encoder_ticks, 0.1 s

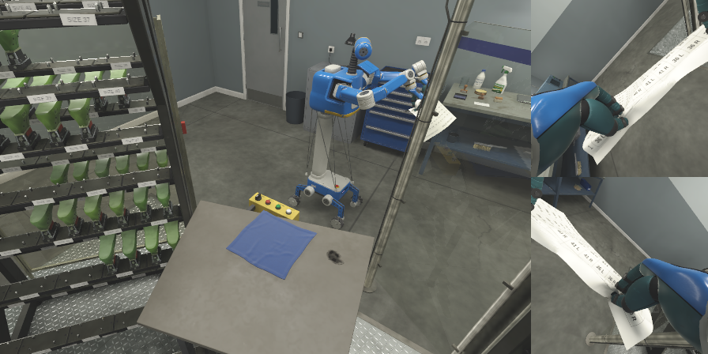R joints 87 58 -54 108 -109 93 -115, 579 -114 334, 0 0 -100, 100 0 0, 0, tips 15 45 122, 22 56 126, 4 54 125. L joints 76 50 -38 108 61 -104 60, 579 105 335, 0 0 -100, -100 0 0, 0, tips 16 -45 122, 21 -57 126, 4 -54 124. Torso joints 692. Base. Camera 989 -2135 1116, -52 62 -59, 77 64 0
3036,2713,1436,3280,804,3106,745,0,15,45,122,22,56,126,4,54,125,2912,2621,1616,3277,2745,866,2731,0,16,-45,122,21,-57,126,4,-54,124,692,0,0,2048

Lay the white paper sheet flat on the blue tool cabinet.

3036,2716,1437,3284,805,3107,746,0,17,54,119,20,45,122,4,50,123,2913,2621,1617,3280,2746,864,2733,0,16,-53,119,20,-46,122,5,-51,122,692,24,35,2110
